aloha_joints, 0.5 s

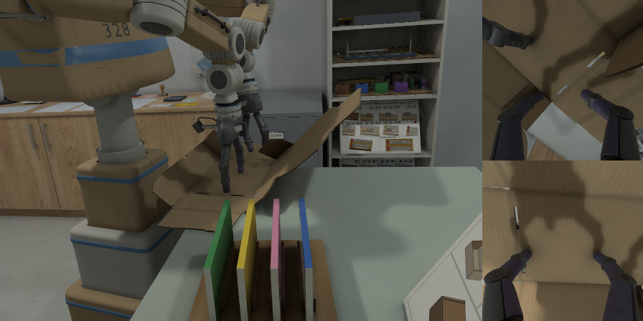R joints 83 -9 -114 77 -66 -2 82, 337 -28 818, 0 1 -100, -8 100 1, 100, tips 0 -58 146, 0 58 147. L joints 82 23 -109 111 -62 -25 132, 344 137 838, 17 -14 -97, -73 64 -22, 59, tips 0 38 146, 0 -38 147. Torso joints 541. Base. Camera 683 -842 1169, -35 88 -33, 94 34 -7
[1.434, 0.402, -1.903, 1.934, -1.082, -0.429, 2.307, 0.47, 0.000, 0.038, 0.146, 0.000, -0.038, 0.147, 1.452, -0.157, -1.990, 1.338, -1.149, -0.038, 1.439, 0.79, 0.000, -0.058, 0.146, 0.000, 0.058, 0.147, 0.541, 0.000, 0.000, 0.000]

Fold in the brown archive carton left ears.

[1.509, 0.556, -1.851, 1.998, -1.154, -0.120, 2.318, 0.48, 0.000, 0.038, 0.146, 0.000, -0.039, 0.147, 1.431, -0.172, -2.011, 1.307, -1.139, -0.044, 1.429, 0.85, 0.000, -0.060, 0.147, 0.000, 0.064, 0.147, 0.540, 0.000, 0.000, 0.000]
